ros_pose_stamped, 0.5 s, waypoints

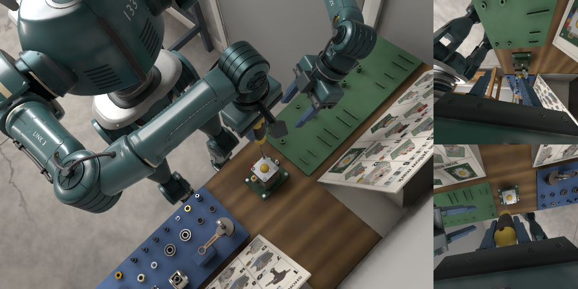R 420 90 237, 0 0 -100, 3 -100 0, 33. L 416 198 160, -22 -54 -81, 93 -38 0, 60. Base. Camera 692 -94 888, -42 14 -89, 66 72 -20
right_pose: {position: {x: 0.4196, y: 0.0895, z: 0.2374}, orientation: {x: 1.000, y: 0.013, z: 0.001, w: 0.001}}
right_gripper: {position: 0.0327}
left_pose: {position: {x: 0.4163, y: 0.1977, z: 0.1600}, orientation: {x: 0.790, y: 0.530, z: -0.255, w: 0.172}}
left_gripper: {position: 0.0598}
base: {forward: 0.0000, left: 0.0000, turn_left: 0.000}

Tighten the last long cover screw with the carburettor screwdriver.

right_pose: {position: {x: 0.4210, y: 0.0908, z: 0.2354}, orientation: {x: 0.856, y: -0.517, z: 0.000, w: 0.001}}
right_gripper: {position: 0.0000}
left_pose: {position: {x: 0.4165, y: 0.1977, z: 0.1598}, orientation: {x: 0.790, y: 0.530, z: -0.256, w: 0.172}}
base: {forward: -0.0001, left: 0.0001, turn_left: 0.000}
